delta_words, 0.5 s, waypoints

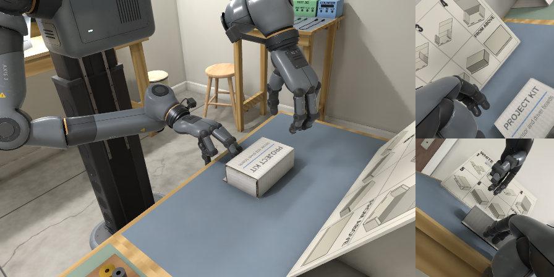R -3 425 597, 37 86 -35, 63 -51 -59, 96, tips 17 -12 122, 29 104 124, 6 106 124, -13 40 67. L 134 298 551, -9 98 15, -52 -17 84, 49, tips 17 -15 123, 27 -80 125, 6 -80 124, -13 -40 66. Base. Camera 418, -4 52 85, 100 8 0

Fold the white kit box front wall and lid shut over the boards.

R left 1 near 1 tipaway 0t500500501i500500500m500501500r500500500 L right 39 up 14 away 109 tipnear 7 cw 23 tipright 3 open 1t500501500i500500500m500500501r500500500 B500500500
